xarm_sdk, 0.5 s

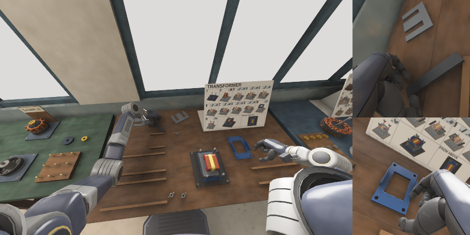R 310 -444 887, 1 18 -98, 100 -2 1, 24, tips 15 20 124, 15 74 125, 6 43 74, -10 41 66, -21 39 59. L 621 85 806, 0 0 -100, -61 79 0, 16, tips 17 -25 106, 17 -69 108, 6 -43 74, -10 -40 66, -21 -39 59. Base. Camera 110 -10 1453, 65 -7 -76, -10 -99 0
right.set_servo_cartesian([310.2, -444.4, 886.8, 179.6, -10.5, 88.7])
right.set_gripper_position(210)
right.move_thumb(15.2, 19.8, 124.4)
right.move_index(14.6, 73.6, 125.2)
right.move_middle(6.5, 43.4, 74.0)
right.move_ring(-9.9, 40.6, 65.9)
right.move_little(-21.3, 39.0, 59.2)
left.set_servo_cartesian([620.6, 84.5, 806.1, 179.8, 0.1, -142.6])
left.set_gripper_position(144)
left.move_thumb(16.7, -24.9, 106.4)
left.move_index(17.1, -69.1, 107.5)
left.move_middle(6.4, -43.1, 74.2)
left.move_ring(-9.8, -40.1, 65.6)
left.move_little(-20.7, -38.8, 59.2)
base.move(0.0, 0.0, 0.0)

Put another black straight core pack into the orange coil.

right.set_servo_cartesian([310.1, -444.4, 886.9, 179.7, -10.5, 88.7])
right.set_gripper_position(211)
right.move_thumb(14.6, 19.8, 124.4)
right.move_index(14.4, 73.2, 125.2)
right.move_middle(6.4, 43.5, 74.1)
right.move_ring(-10.0, 40.9, 65.9)
right.move_little(-21.1, 38.9, 58.8)
left.set_servo_cartesian([621.1, 85.9, 798.0, 179.8, 0.1, -143.1])
left.set_gripper_position(145)
left.move_thumb(16.8, -24.8, 106.4)
left.move_index(16.7, -69.3, 107.5)
left.move_middle(6.4, -43.0, 74.2)
left.move_ring(-9.9, -40.1, 65.3)
left.move_little(-21.4, -38.8, 58.9)
